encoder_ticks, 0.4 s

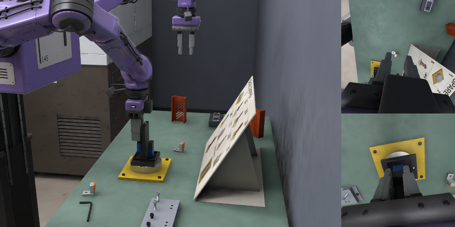R joints 110 8 53 106 87 63 -118, 393 3 118, -1 0 -100, -13 99 0, 23. L joints 145 65 43 108 77 107 -83, 461 336 331, -1 0 -100, 99 12 -1, 28. Torso joints 823. Base. Camera 838 -1147 593, -27 91 -31, 96 28 0
3303,2144,2650,3253,3038,2760,702,23,3695,2789,2536,3282,2920,3268,1100,28,823,0,0,2048

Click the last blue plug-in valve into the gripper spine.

3292,2137,2647,3241,3035,2756,704,0,3695,2789,2536,3282,2920,3269,1100,28,823,0,0,2048
